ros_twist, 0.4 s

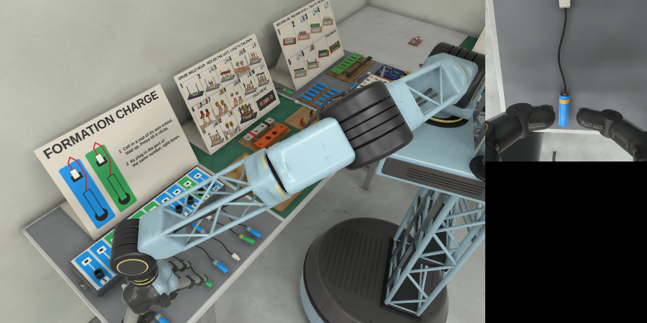R 569 686 41, 0 0 -100, -31 -95 0, 22, tips 0 -24 158, 30 124 157, 0 21 160, -30 125 157. Base. Camera 245 956 915, 27 -66 -70, -92 -38 1

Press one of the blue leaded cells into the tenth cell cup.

twist: {linear: {x: -0.002, y: -0.003, z: -0.044}, angular: {x: 0.00, y: 0.00, z: 0.00}}
gripper: {position: 0.023}
thumb: {thumb_x: 0.000, thumb_y: 0.000, thumb_z: 0.000}
index: {index_x: 0.000, index_y: 0.000, index_z: 0.000}
middle: {middle_x: 0.000, middle_y: 0.000, middle_z: 0.000}
ring: {ring_x: 0.000, ring_y: 0.000, ring_z: 0.000}
cmd_vel: {linear: {x: 0.000, y: 0.000}, angular: {z: 0.000}}
